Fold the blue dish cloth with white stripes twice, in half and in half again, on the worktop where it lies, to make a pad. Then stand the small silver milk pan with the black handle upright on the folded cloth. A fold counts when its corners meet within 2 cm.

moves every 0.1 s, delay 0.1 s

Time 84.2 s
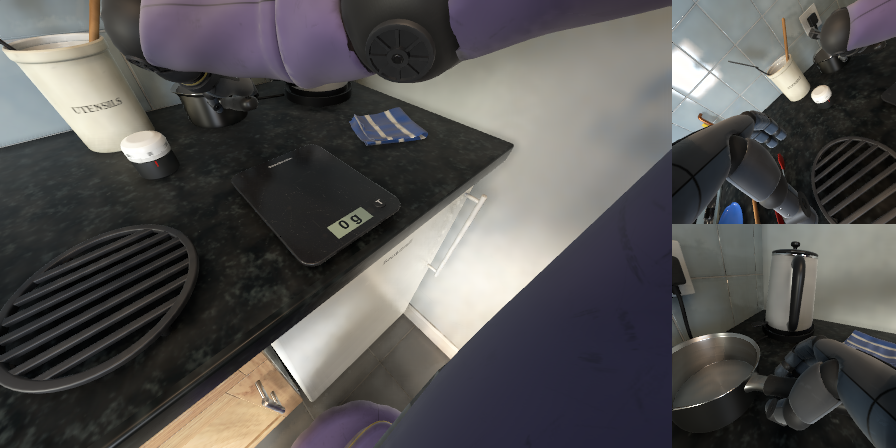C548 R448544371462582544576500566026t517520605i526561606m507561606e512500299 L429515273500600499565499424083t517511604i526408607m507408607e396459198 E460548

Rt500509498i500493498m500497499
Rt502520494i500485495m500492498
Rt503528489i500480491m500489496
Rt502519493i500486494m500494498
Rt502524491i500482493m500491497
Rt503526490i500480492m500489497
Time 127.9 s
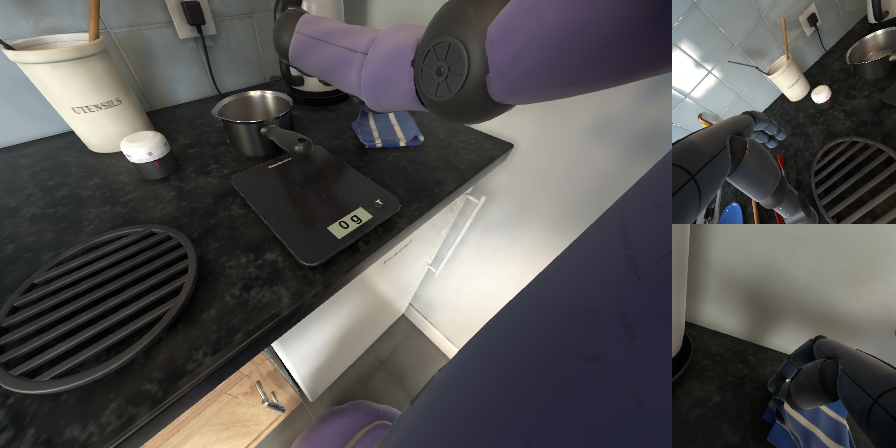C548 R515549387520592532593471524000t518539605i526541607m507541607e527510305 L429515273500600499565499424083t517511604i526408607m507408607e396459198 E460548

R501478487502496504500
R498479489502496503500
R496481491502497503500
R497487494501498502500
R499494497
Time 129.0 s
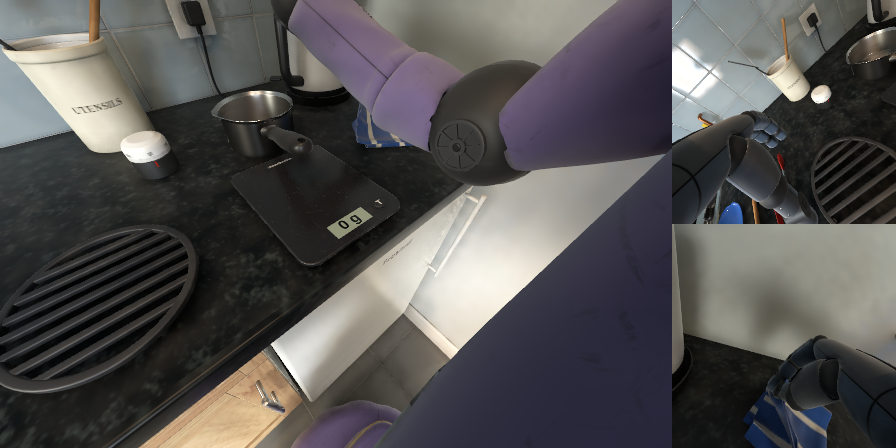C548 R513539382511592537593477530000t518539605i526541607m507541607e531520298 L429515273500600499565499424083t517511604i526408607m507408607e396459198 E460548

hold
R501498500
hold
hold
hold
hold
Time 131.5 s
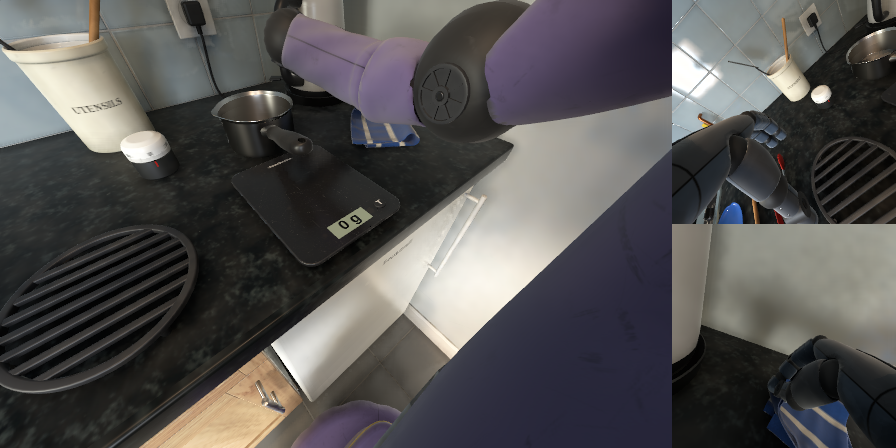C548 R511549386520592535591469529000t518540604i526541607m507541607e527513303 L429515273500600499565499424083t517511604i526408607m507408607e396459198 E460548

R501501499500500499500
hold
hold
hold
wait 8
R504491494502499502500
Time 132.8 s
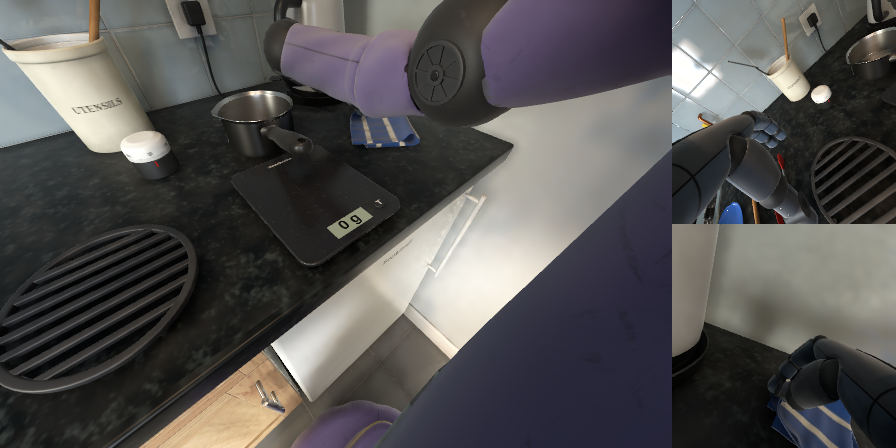C548 R511551387523591534590467528000t519540604i526541607m507541607e525510304 L429515273500600499565499424083t517511604i526408607m507408607e396459198 E460548

R507483490504499505500
R510479487505499506500
R513475487506499506500e518522488
R516471485506499507500
R518468485506499507500
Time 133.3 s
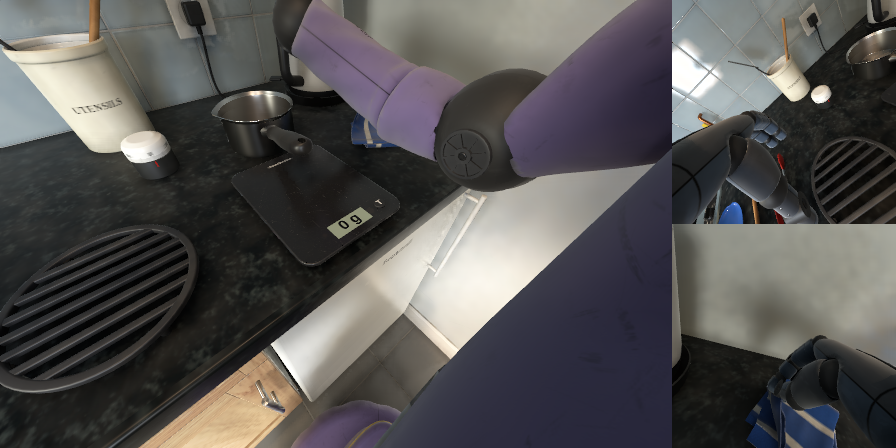C548 R515542382513590542592473528000t519540604i526541607m507541607e532522298 L429515273500600499565499424083t517511604i526408607m507408607e396459198 E460548

R519467486507498507500
R519467487507498507500
R518466488507498507500
R515465490507498507500
R511463492507498508500
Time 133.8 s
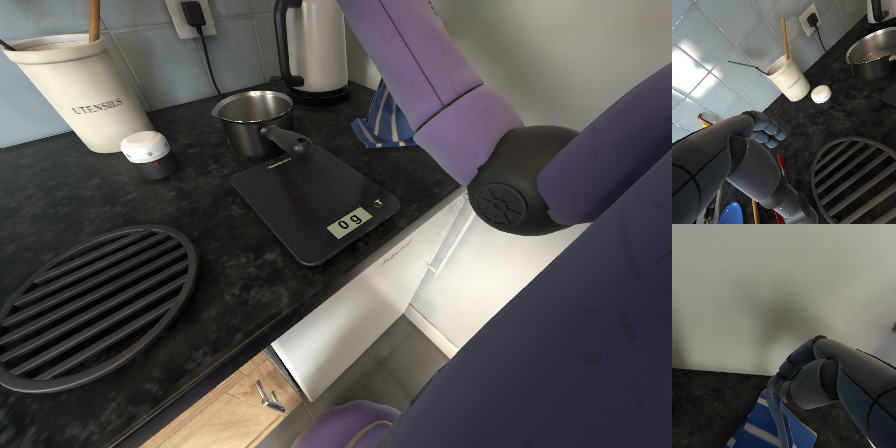C548 R523526376501585552594482529000t519540604i526541607m507541607e541530292 L429515273500600499565499424083t517511604i526408607m507408607e395459198 E460548

R505462494507498508500e501497506
R500461496508497508500e498494509
R496462497507497507500e494492509
R493462498507497506500e490489510
R492467498506498505500e489489509
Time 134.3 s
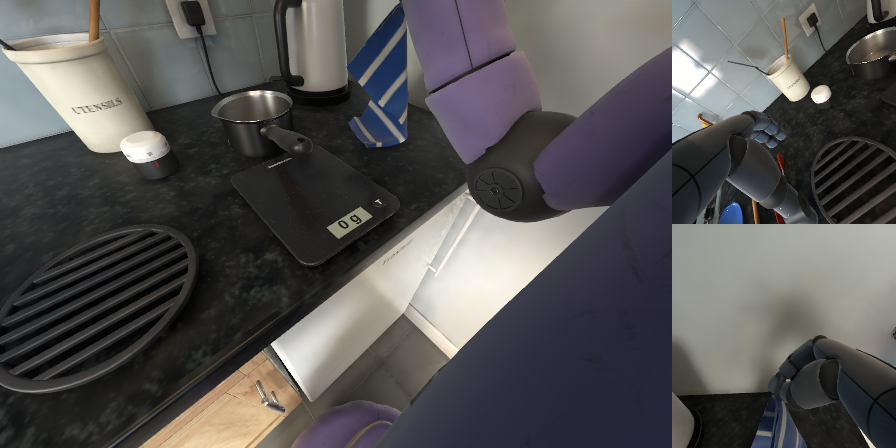C548 R524504374485576563594492532000t519540604i526541607m507541607e541528295 L429515273500600499565499424083t517511604i526408607m507408607e395459198 E460548

R492473499504499504500e490489508
R495483499502499503500e493493506
R499493499501499501500e497497502
hold
hold
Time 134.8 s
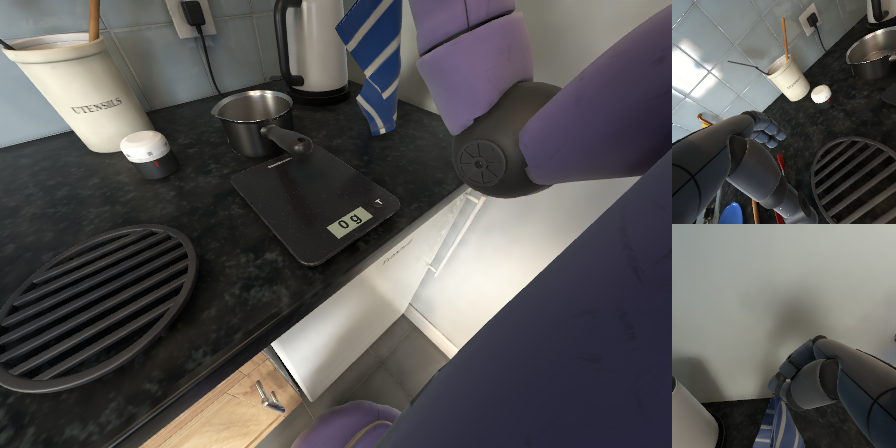C548 R521494374480572567594495534000t518540604i526541607m507541607e537524298 L429515273500600499565499424083t517511604i526408607m507408607e395459198 E460548

hold
Ri500480486
R500499499
R500499500
R500499500
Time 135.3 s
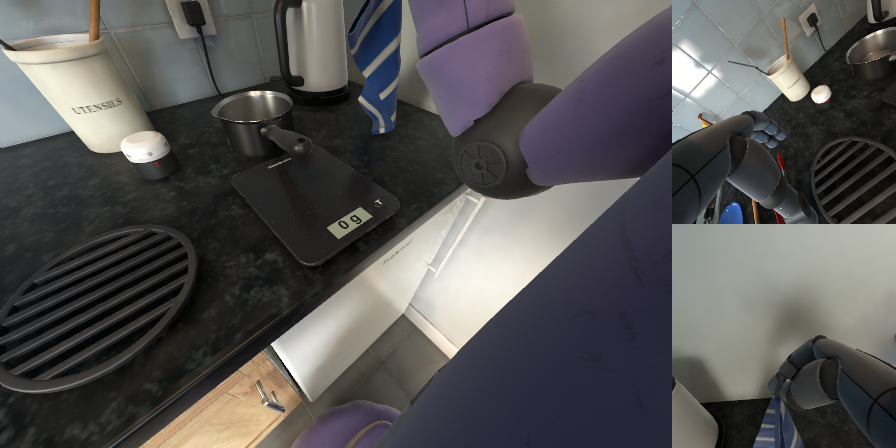C548 R521495374480572567594495534000t519540604i526541607m507541607e537524298 L429515273500600499565499424083t517511604i526408607m507408607e395459198 E460548

hold
hold
hold
hold
hold
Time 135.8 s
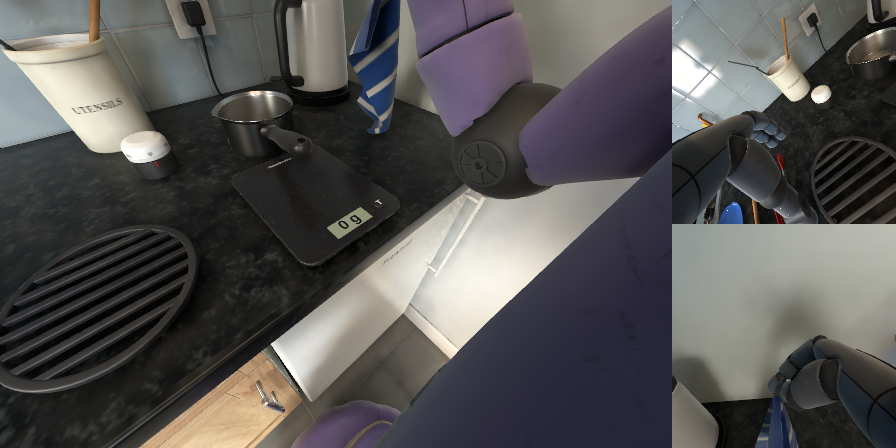C548 R521495374480572567594495534000t518541604i526540607m507540607e537524298 L429515273500600499565499424083t517511604i526408607m507408607e395459198 E460548

hold
hold
hold
hold
hold
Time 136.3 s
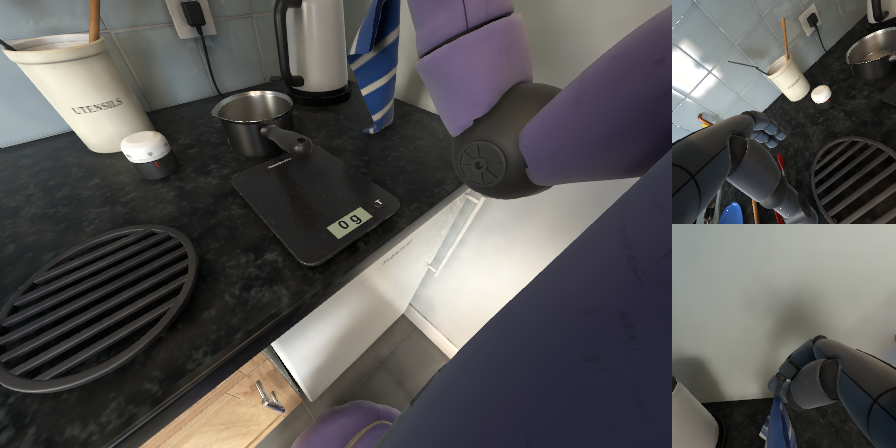C548 R521495374480572567594495534000t519541604i526540607m507540607e537524298 L429515273500600499565499424083t517511604i526408607m507408607e395459198 E460548

hold
hold
hold
hold
hold
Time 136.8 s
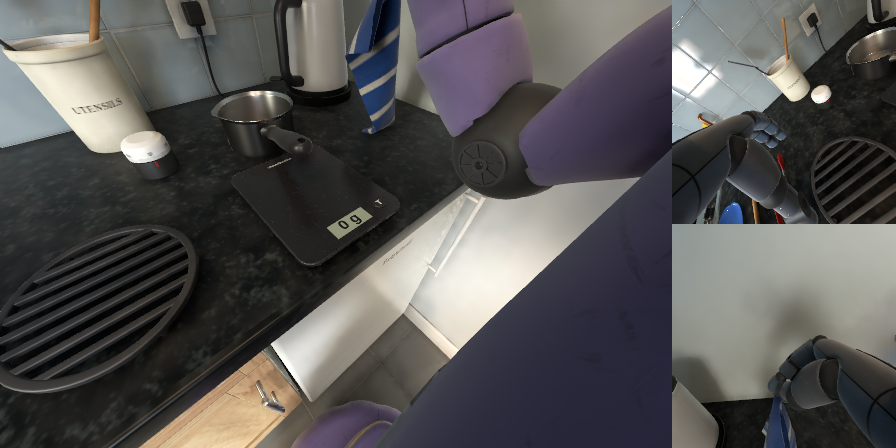C548 R521495374480572567594495534000t518541604i526540607m507540607e537524298 L429515273500600499565499424083t517511604i526408607m507408607e395459198 E460548

Rt502524486
hold
hold
hold
hold
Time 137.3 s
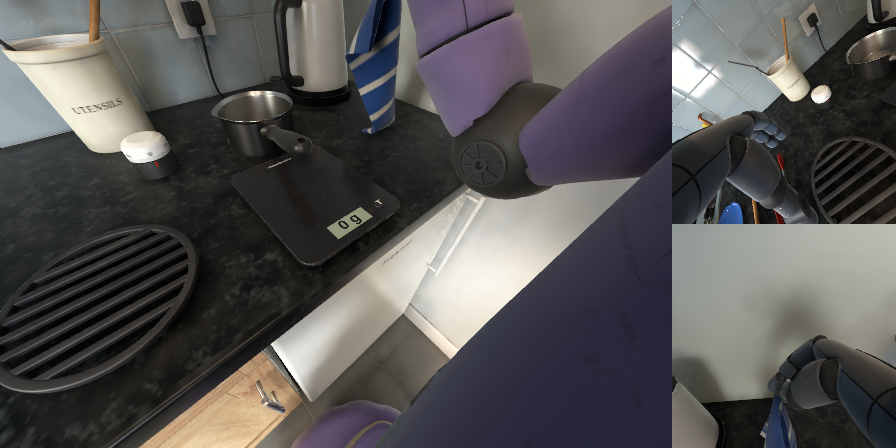C548 R521495374480572567594495534000t518541604i526540607m507540607e537524298 L429515273500600499565499424083t517511604i526408607m507408607e395459198 E460548

hold
hold
hold
hold
hold
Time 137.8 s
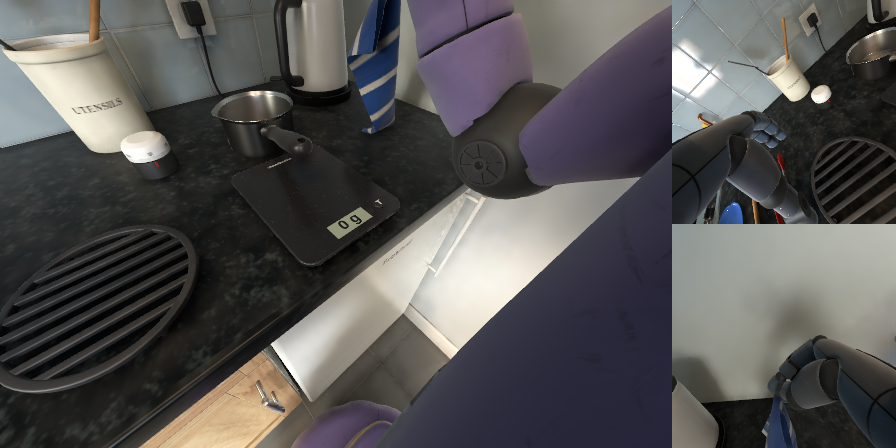C548 R521495374480572567594495534000t518541604i526540607m507540607e537524298 L429515273500600499565499424083t517511604i526408607m507408607e395459198 E460548

hold
hold
hold
hold
hold
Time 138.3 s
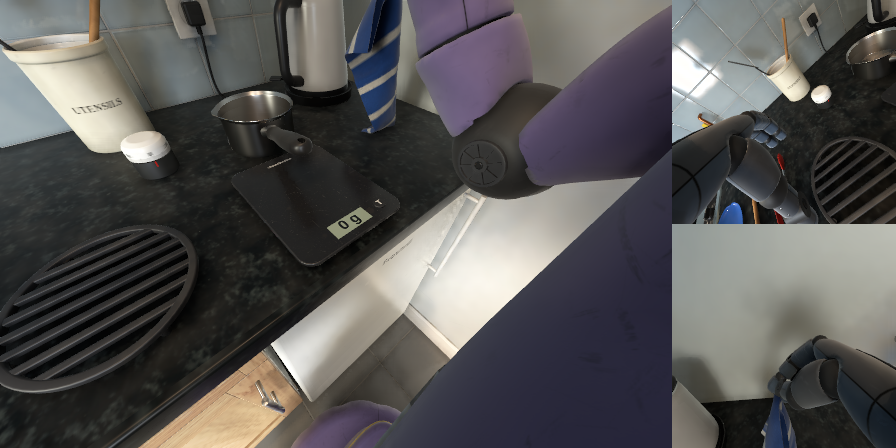C548 R521495374480572567594495534000t518541604i526540607m507540607e537524298 L429515273500600499565499424083t517511604i526408607m507408607e395459198 E460548

hold
hold
hold
hold
hold
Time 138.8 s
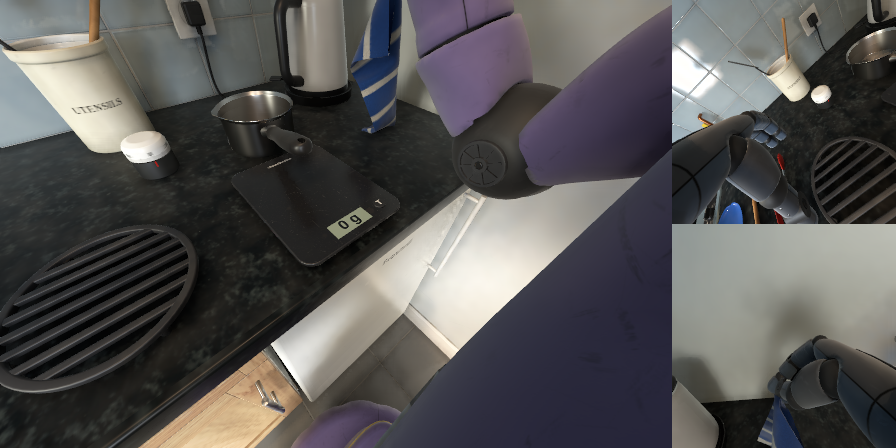C548 R521495374480572567594495534000t518541604i526540607m507540607e537524298 L429515273500600499565499424083t517511604i526408607m507408607e395459198 E460548

hold
hold
hold
hold
hold
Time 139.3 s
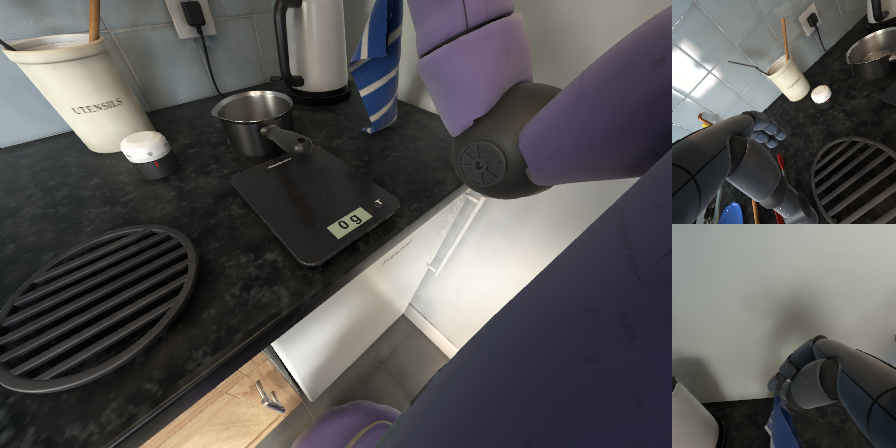C548 R521495374480572567594495534000t518541604i526540607m507540607e537524298 L429515273500600499565499424083t517511604i526408607m507408607e395459198 E460548

hold
hold
hold
hold
hold
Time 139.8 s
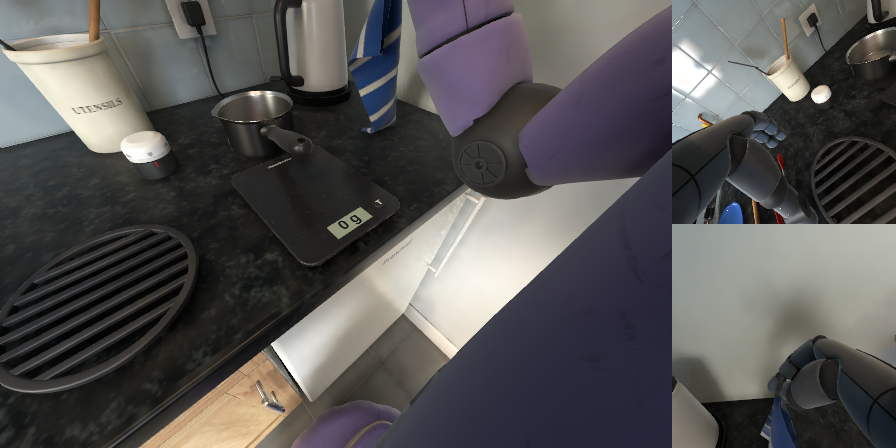C548 R521495374480572567594495534000t518541604i526540607m507540607e537524298 L429515273500600499565499424083t517511604i526408607m507408607e395459198 E460548

hold
hold
hold
hold
hold
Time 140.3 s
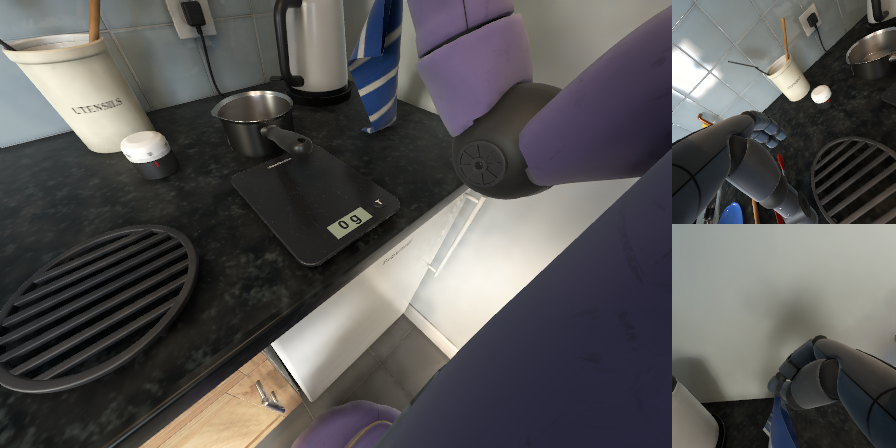C548 R521495374480572567594495534000t518541604i526540607m507540607e537524298 L429515273500600499565499424083t517511604i526408607m507408607e395459198 E460548

hold
hold
hold
hold
hold
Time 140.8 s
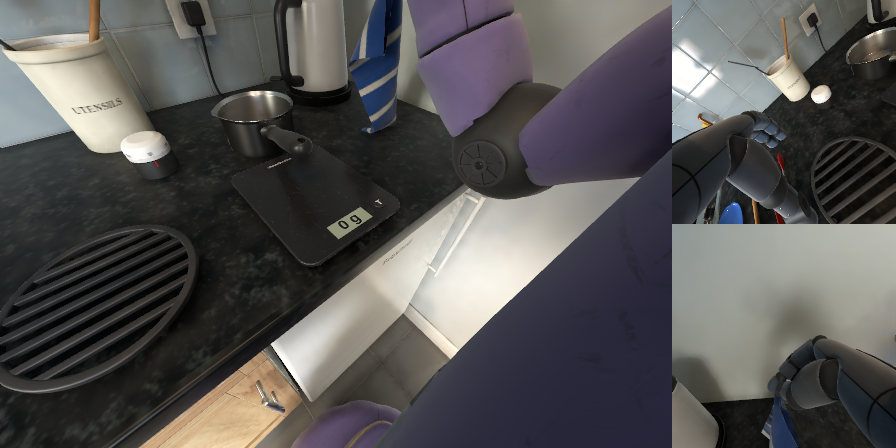C548 R521495374480572567594495534000t518541604i526540607m507540607e537524298 L429515273500600499565499424083t517511604i526408607m507408607e395459198 E460548

R502499498
R510501497
R519504496499501499500
R523505495498501498500
R522506495497501498500
R522507496497501499500
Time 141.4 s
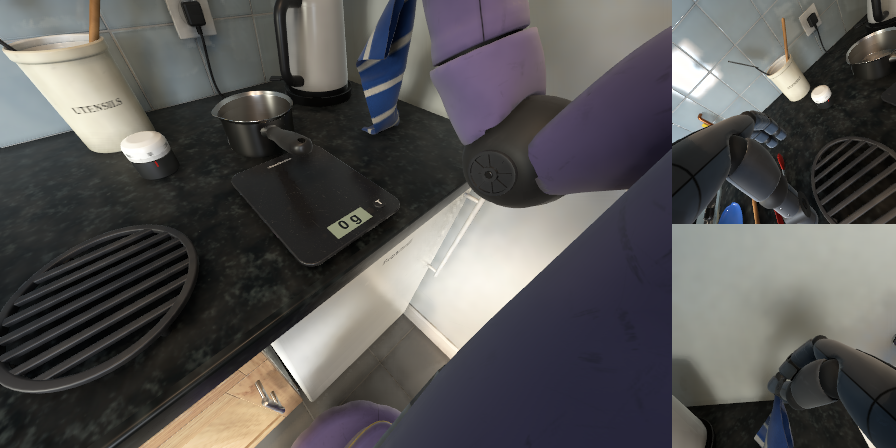C548 R527497373481573566594494533000t519541604i526540607m507540607e541526297 L429515273500600499565499424083t517511604i526408607m507408607e395459198 E460548

R522509496498501499500
R521509495498500499500
R520509495497500498500
R519509496497500498500
R516508497497500499500e512504498
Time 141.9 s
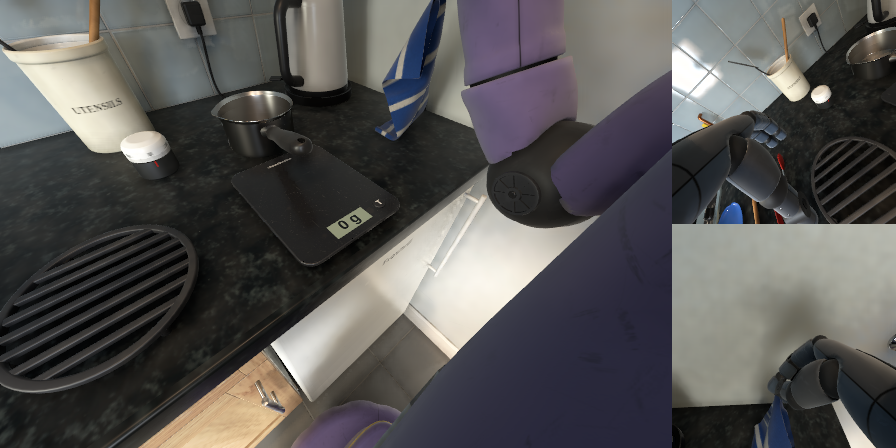C548 R539502371484577562594493533000t519541604i526540607m507540607e548530295 L429515273500600499565499424083t517511604i526408607m507408607e395459198 E460548

R509504497e508502500
R503500498
hold
hold
hold
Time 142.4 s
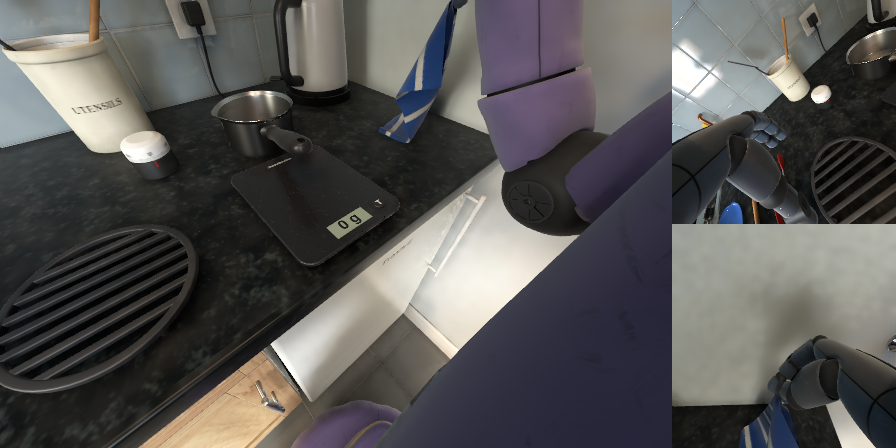C549 R544508369485578560594493532000t518541604i526539606m507540606e552535293 L430519273500600499564499423083t517511604i526408607m507408607e396463198 E460548

hold
hold
hold
hold
R501499499
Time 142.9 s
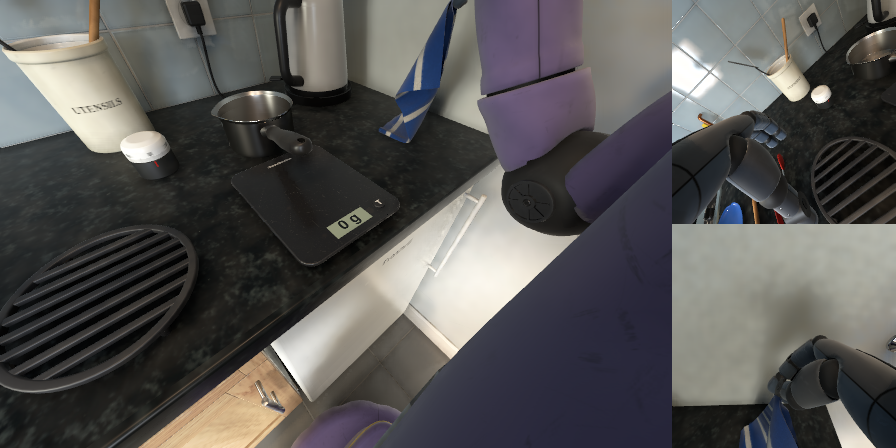C548 R543505370484578560594493533000t518541604i526539606m507540606e551532294 L429515273500600499565499424083t517511604i526408607m507408607e395459198 E460548

hold
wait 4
R501499498500501500500
R505503493499504499500
R510508487497507499500
R512511484496509499500
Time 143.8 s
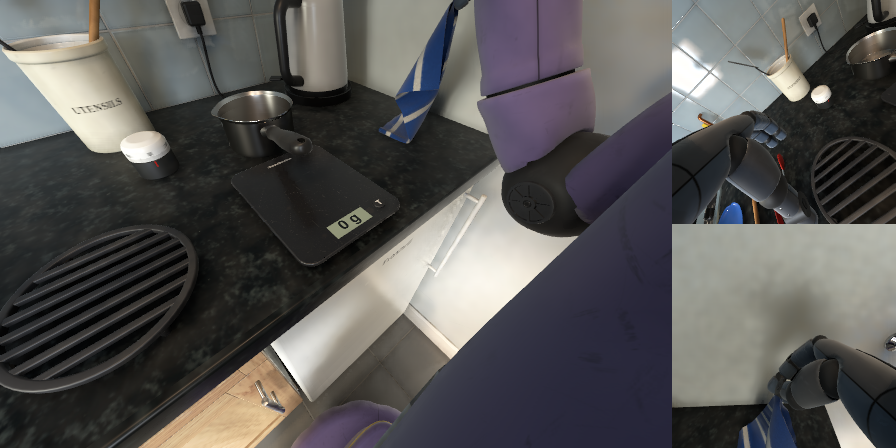C548 R544506369486579560595493531000t519541604i526540606m507540606e551532293 L429515273500600499565499424083t517511604i526408607m507408607e395459198 E460548

R512511485496510499500
R511511485495510499500
R511512485495510499500e494503492
R511512485495510499500e488504488
R510512485494510499500e484503487
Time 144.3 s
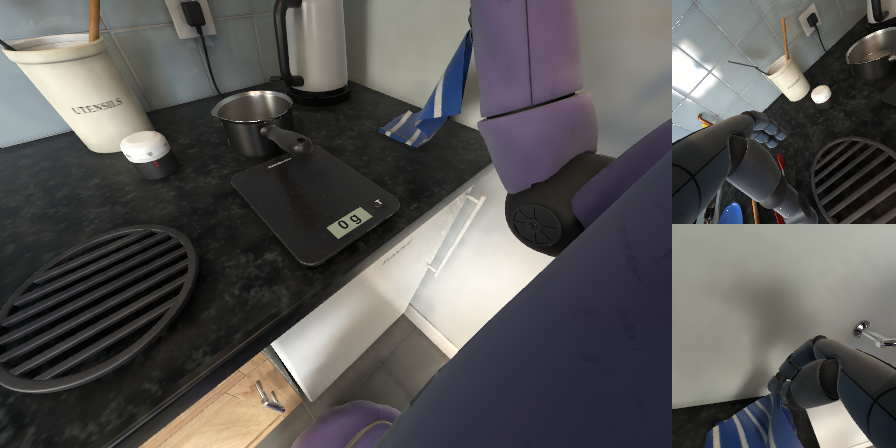C549 R551515361497583555599493515000t519541604i526540607m507540607e552538287 L430519273500600499564499423083t517511604i526408607m507408607e396463198 E460548

R509511487495509499500e485502489
R508509489496508499500e488501491
R505505493497505499500e493500495
R502501497
hold
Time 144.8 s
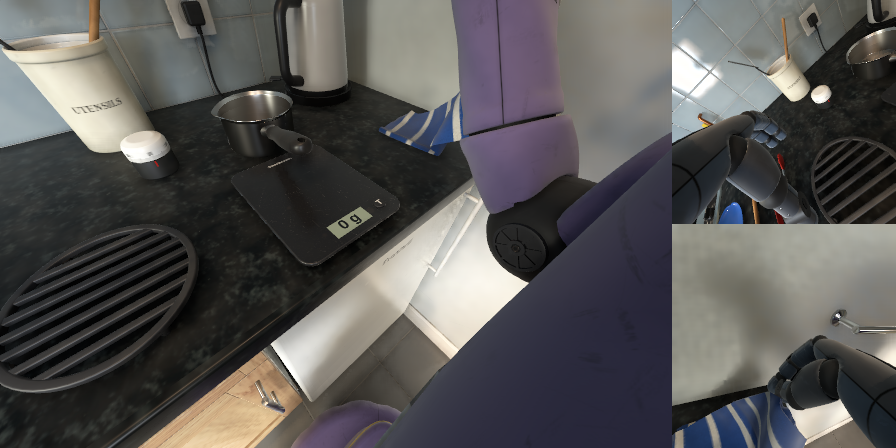C548 R554518356507588548600492500000t518541604i526540607m507540607e545536283 L429515273500600499565499424083t517511604i526408607m507408607e395459198 E460548

hold
hold
hold
hold
hold
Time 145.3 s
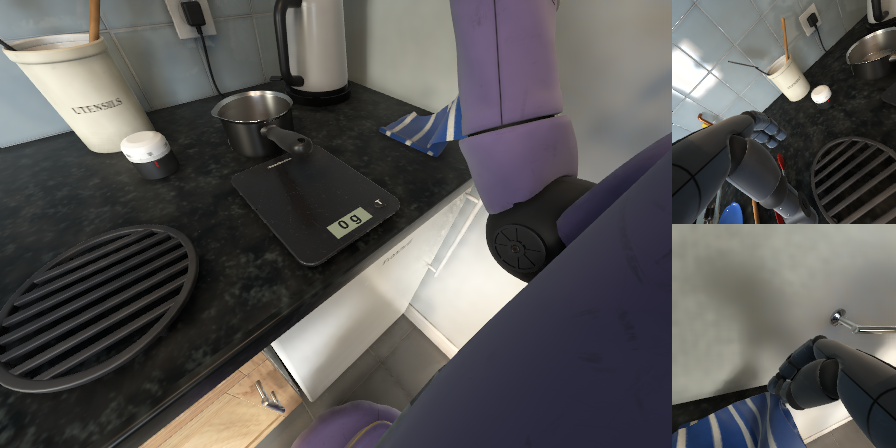C548 R554518356507588547600492500000t518541604i526539606m507539606e545536283 L429515273500600499565499424083t517511604i526408607m507408607e395459198 E460548

hold
hold
hold
hold
hold
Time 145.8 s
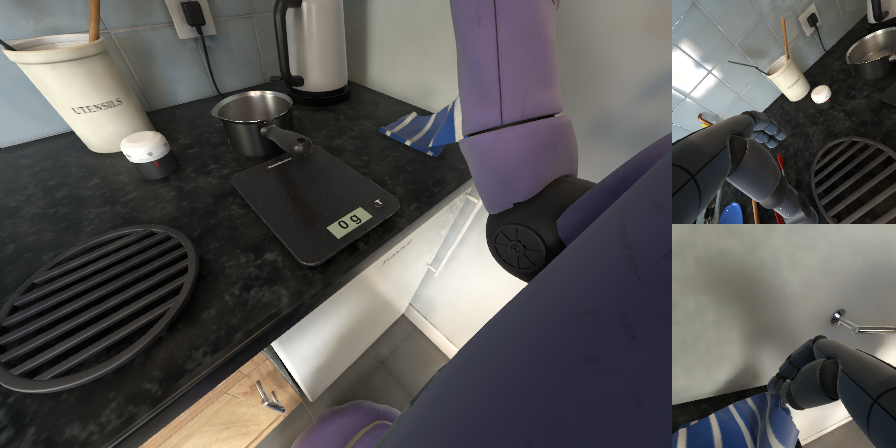C549 R556522354508588547600492499000t518541604i526539606m507539606e546539282 L430519273500600499564499423083t517511604i526408607m507408607e396463198 E460548

hold
hold
hold
hold
hold
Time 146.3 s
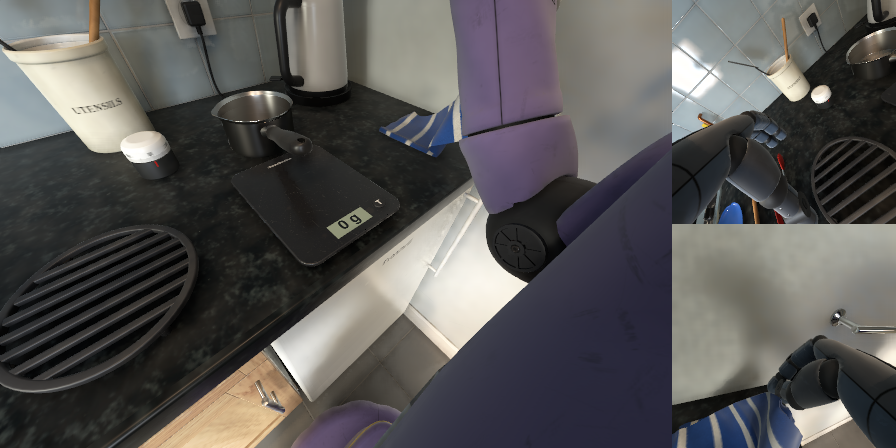C549 R556522354508588547600492499000t518541604i526539606m507539606e546539282 L430519273500600499564499423083t517511604i526408607m507408607e396463198 E460548

hold
hold
hold
hold
hold
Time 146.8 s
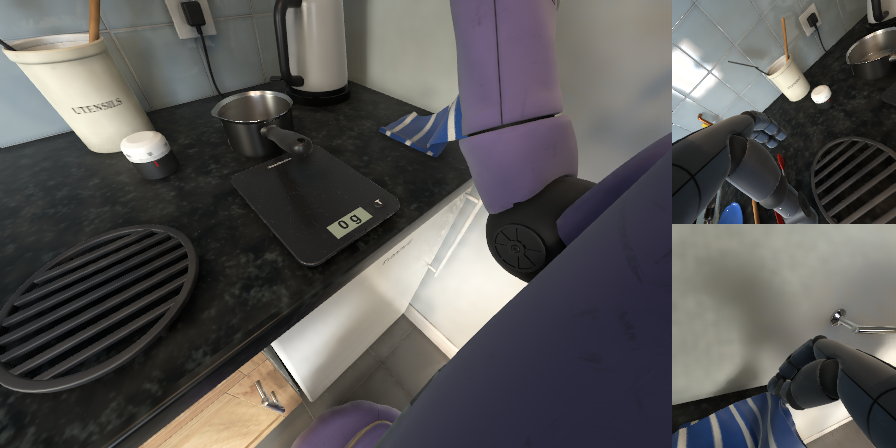C548 R554518356507588547600492500000t518541604i526539606m507539606e545536283 L429515273500600499565499424083t517511604i526408607m507408607e395459198 E460548

hold
hold
hold
hold
hold
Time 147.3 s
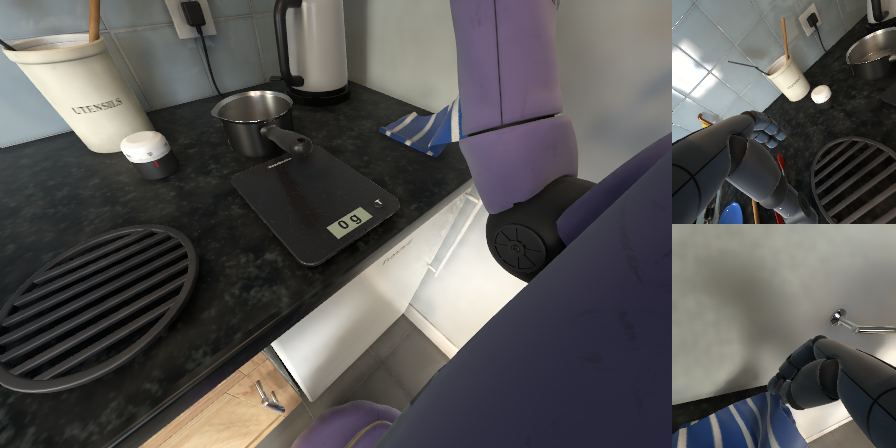C548 R554518356507588547600492500000t518541604i526539606m507539606e545536283 L429515273500600499565499424083t517511604i526408607m507408607e395459198 E460548

hold
hold
hold
R503498493505499501500
R506497488510498501500
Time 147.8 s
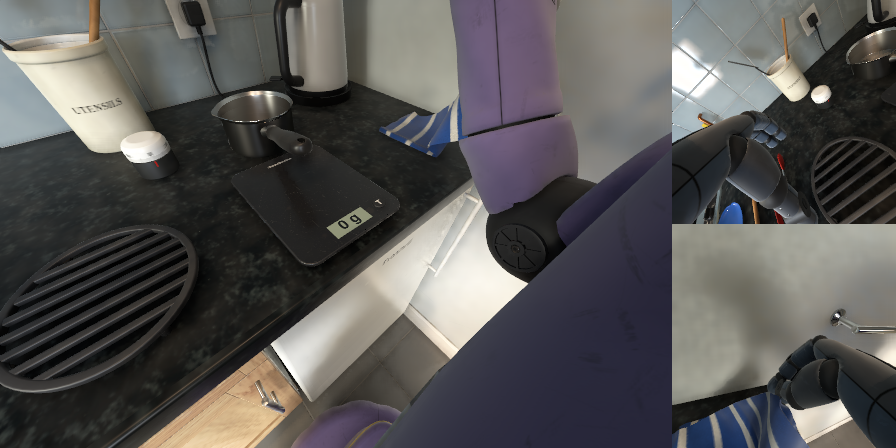C549 R556522354508588547600492499000t518541604i526539606m507539606e546539282 L430519273500600499564499423083t517511604i526408607m507408607e396463198 E460548

R507496486512497501500
R506496488511497501500
R504498492507499501500
hold
hold
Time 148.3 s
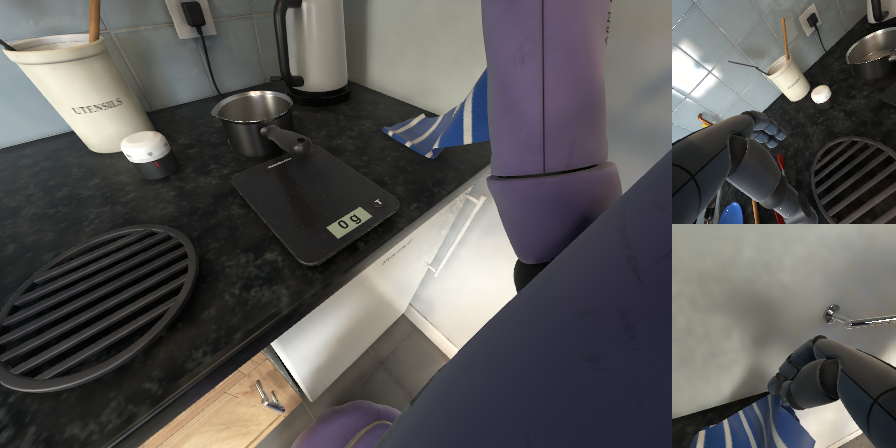C549 R558521350504579561600493502000t519541604i526539606m507539606e550544272 L430519273500600499564499423083t517511604i526408607m507408607e396463198 E460548

hold
hold
hold
hold
hold
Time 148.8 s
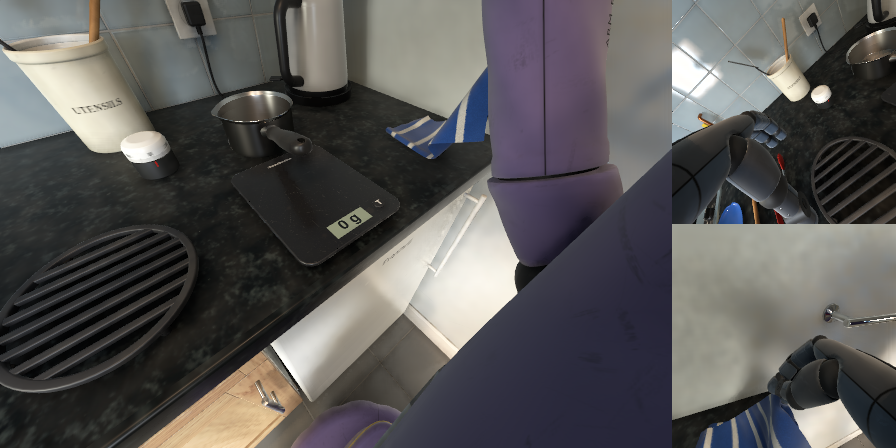C549 R558521349504579562600494502000t519541604i526539606m507539606e550544272 L430519273500600499564499423083t517511604i526408607m507408607e396463198 E460548

hold
hold
hold
hold
hold
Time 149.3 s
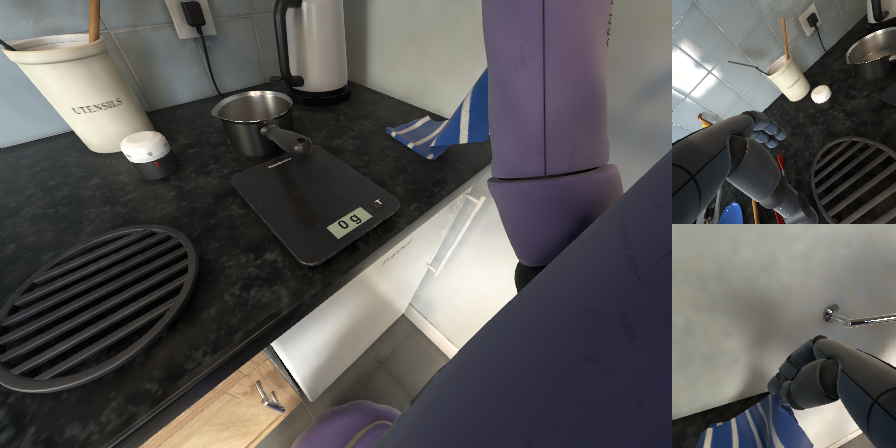C549 R558521349504579562600494502000t519541604i526539606m507539606e550544272 L430519273500600499564499423083t517511604i526408607m507408607e396463198 E460548

hold
hold
hold
hold
hold
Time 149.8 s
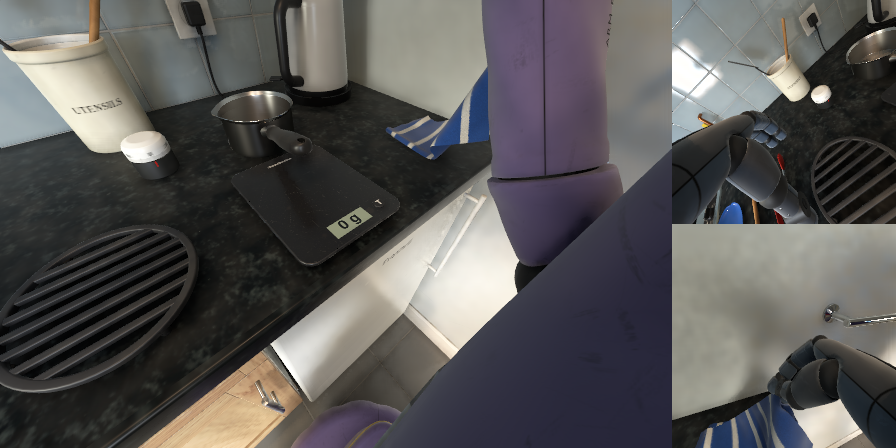C549 R558521349504579562600494502000t519541604i526539606m507539606e550544272 L430519273500600499564499423083t517511604i526408607m507408607e396463198 E460548

hold
hold
R499499500
R493504504502506502500
R487508509505512505500e491496507
R483510511506515506500e492494513
